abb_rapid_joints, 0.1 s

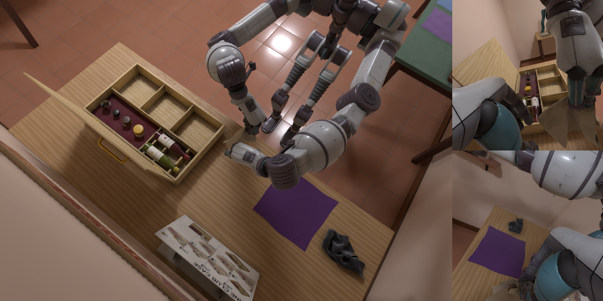R joints 94 19 -38 82 79 -96 -24, 789 -10 1204, -2 2 -100, 26 97 1, 0, tips 19 44 154, 30 61 154, 6 61 154. L joints 118 11 -75 27 121 -92 -51, 911 41 1206, -27 -12 -96, -23 97 -6, 30, tips 21 -33 153, 30 -83 155, 6 -83 155. Torso joints 479. Base. Camera 1327 168 2197, -37 -18 -91, -59 81 8
T_ROB_R: MoveAbsJ [93.9,19.2,-37.6,82.0,78.7,-96.2,-23.8], vmax, fine, tool0;
T_ROB_R: g_MoveTo 0.0;
T_ROB_R: Set_thumb [19.4,44.1,153.8];
T_ROB_R: Set_index [30.0,60.6,154.2];
T_ROB_R: Set_middle [5.8,60.6,154.0];
T_ROB_L: MoveAbsJ [117.6,10.7,-75.5,26.7,120.6,-91.7,-51.0], vmax, fine, tool0;
T_ROB_L: g_MoveTo 29.7;
T_ROB_L: Set_thumb [21.0,-33.1,153.2];
T_ROB_L: Set_index [29.7,-83.1,154.6];
T_ROB_L: Set_middle [6.0,-83.2,154.6];
Set_torso [478.6];
Set_base [0.0,0.0,0.0];

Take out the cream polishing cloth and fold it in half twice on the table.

T_ROB_R: MoveAbsJ [93.8,19.2,-37.1,81.7,78.4,-96.1,-19.5], vmax, fine, tool0;
T_ROB_R: Set_thumb [22.4,61.9,148.5];
T_ROB_R: Set_index [29.2,52.4,151.1];
T_ROB_R: Set_middle [6.6,56.6,152.4];
T_ROB_L: MoveAbsJ [116.7,12.1,-74.6,26.9,121.5,-91.3,-46.3], vmax, fine, tool0;
T_ROB_L: g_MoveTo 29.4;
T_ROB_L: Set_thumb [21.2,-33.9,153.2];
T_ROB_L: Set_index [29.7,-83.2,154.6];
T_ROB_L: Set_middle [6.0,-82.4,154.6];
